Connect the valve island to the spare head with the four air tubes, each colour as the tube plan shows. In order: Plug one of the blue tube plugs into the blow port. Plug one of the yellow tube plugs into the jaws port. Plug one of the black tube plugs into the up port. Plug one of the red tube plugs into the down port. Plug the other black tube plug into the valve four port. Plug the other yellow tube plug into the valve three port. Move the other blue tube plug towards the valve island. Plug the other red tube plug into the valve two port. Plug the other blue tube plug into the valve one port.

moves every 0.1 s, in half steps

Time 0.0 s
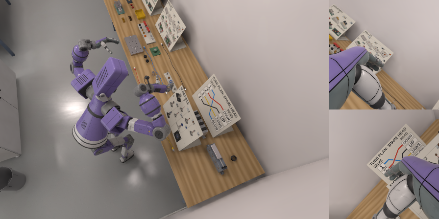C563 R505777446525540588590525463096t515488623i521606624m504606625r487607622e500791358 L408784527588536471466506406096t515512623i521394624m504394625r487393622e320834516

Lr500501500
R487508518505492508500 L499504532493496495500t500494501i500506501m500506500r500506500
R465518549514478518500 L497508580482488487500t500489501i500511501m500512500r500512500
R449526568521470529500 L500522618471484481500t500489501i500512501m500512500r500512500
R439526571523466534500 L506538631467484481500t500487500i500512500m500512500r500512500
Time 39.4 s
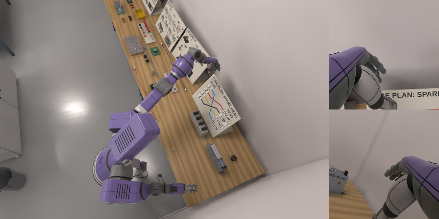C563 R545847284574566511567427487096t515488623i521606624m504606625r487607622e421851269 L591773462534586463419507442055t515495626i519409627m504441614r488438614e503757419

Lt500522498i495481497m502523456r502531453
L500500500i497489497r502513461
Lm500501488r501503477
Lm500500495
Lr500500496
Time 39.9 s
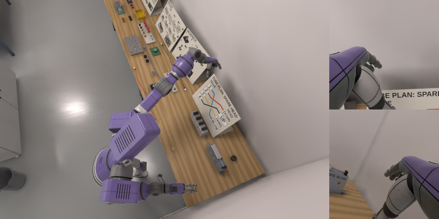C563 R545847283574566511567427487096t515488623i521606624m504606625r487607622e421851269 L591773462534586463419507442072t515512623i515395624m506456575r490460567e503756418

hold
hold
L499502502t500498501i500502501e497512505
L489514503t500488502i500512502
L477528508t500484501i500518498
L470536509500502500500t500485498
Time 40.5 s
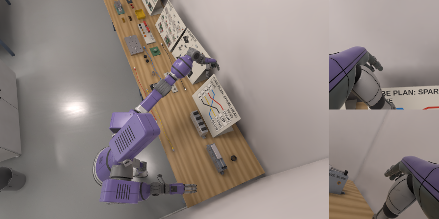C563 R545847283574566511567427487096t515488623i521606624m504606625r487607622e421851269 L588776463534587463419507442056t515502625i515406625m506456574r490460566e501767423

L466538509t500490493i500510490
L453556512499504502500t500490486i500510484
L439574517t501490485i501511487
L435578520499504502500t501490488i501510492
L436570518499506502500t501488494i501509498
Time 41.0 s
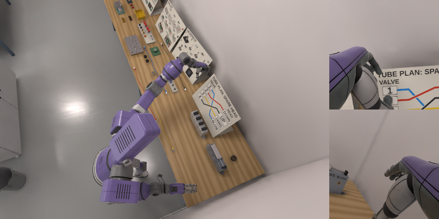C563 R545847284574566511567427487096t515488623i521606624m504606625r487607622e421851268 L575792467532587463417506444029t516485608i516425608m506456574r490460566e484786434

L442566515499506502500t500496498i500502499
L445564514501504503500t501488497i502510496m500500498r500500498
L448564513500504504500t500499500i500502500m500500501r500500501e448536509
L441572517498504504500t500499500m500500501r500500501e461556497
L433586519498504504500t500501501r500500501
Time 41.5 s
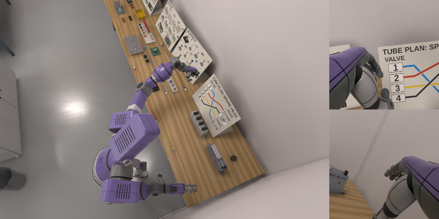C563 R545847283574566511567427487096t515488623i521606624m504606625r487607622e421851268 L560810470529588462415505447017t517476606i517432607m506456574r490460566e468797438

L428586521501504503500t501495499i501506498m500500499r500500499
L426590520502504505500t501500500i500500501m501500500r500500499
L428586521500504504500t500500501m501500500r500501500
L431586520500506504500t500502501i499497501m500500501r500500501
L429590519500506504500
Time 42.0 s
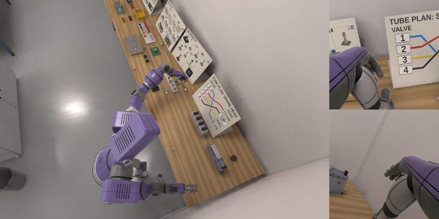C563 R545847283574566511567427487096t515488623i521606624m504606625r487607622e421851268 L542830475526588461414504450016t517475606i517432608m507456574r490460566e456812433

L429588519500504504500
L431584520500504504500
L431584520501504503500
L429584519501504503500
L429578519503504504500
